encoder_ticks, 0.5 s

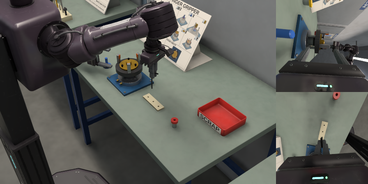R joints 120 47 -128 114 -68 12 -126, 438 -225 155, 0 0 -100, -99 -16 0, 4. L joints 62 59 -124 102 41 32 -29, 428 78 106, 35 -94 0, 0 0 100, 85. Torso joints 823. Base. Camera -332 -1035 963, 50 60 -63, 74 -67 -4
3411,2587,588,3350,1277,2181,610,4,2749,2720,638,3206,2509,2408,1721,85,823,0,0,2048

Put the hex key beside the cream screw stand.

3362,2607,582,3343,1299,2131,587,0,2748,2718,638,3205,2510,2408,1721,85,824,0,0,2048
